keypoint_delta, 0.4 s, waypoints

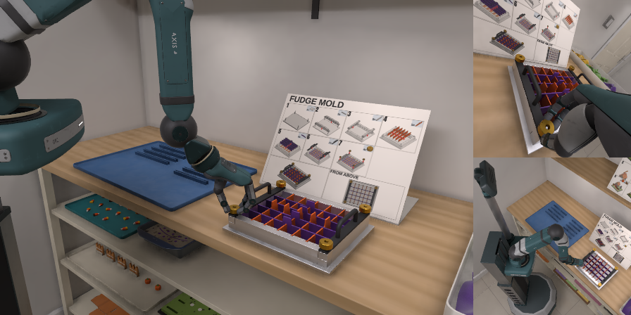R -4 395 790, 0 99 17, 100 0 1, 16, tips 10 30 123, 23 63 124, 4 59 124. Base. Camera 1309, 0 33 95, 100 0 0

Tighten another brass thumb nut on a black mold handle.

R500502492518496517489497513t512536483i497483493m501484493 B500500500
